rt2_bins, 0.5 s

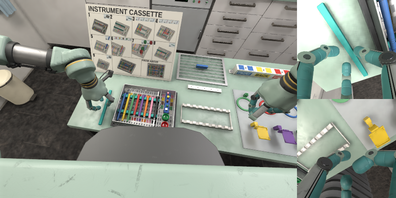R 313 -358 125, 0 0 -100, -97 -24 0, 10, tips 0 0 147, 17 10 108, -17 9 108. L 378 214 29, 0 0 -100, -9 -100 0, 29, tips 0 23 147, 20 -11 146, -19 -11 147. Base. Head 2 59. Camera 93 1 554, 51 2 -86, 3 -100 0

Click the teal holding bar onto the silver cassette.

0 128 128 128 128 128 128 237 128 128 128 128 128 128 128 128 128 128 128 117 128 128 129 202 128 128 128 128 128 128 128 128 128 128 128 128 128 128
